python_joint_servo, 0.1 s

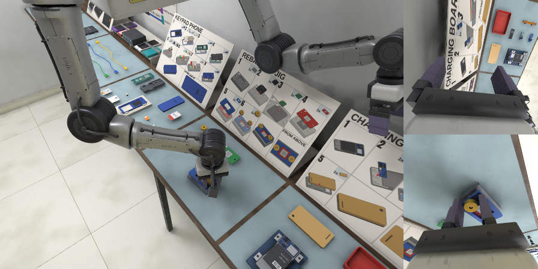R joints 10 11 -50 84 15 -83 75, 346 -52 46, 0 0 -100, -46 -89 0, 33. L joints 31 6 -1 90 6 -99 0, 617 274 329, 38 0 -93, 0 -100 0, 94. Torso joints 598. Base. Camera 683 -358 747, -54 43 -73, 62 79 0
right.servo_j([0.176, 0.193, -0.878, 1.473, 0.260, -1.443, 1.309])
right.gripper.move(0.033)
left.servo_j([0.533, 0.104, -0.009, 1.577, 0.104, -1.724, 0.007])
left.gripper.move(0.094)
torso.move(0.598)
base.move(0.000, 0.000, 0.000)

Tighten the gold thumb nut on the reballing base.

right.servo_j([0.176, 0.194, -0.877, 1.480, 0.260, -1.449, 1.310])
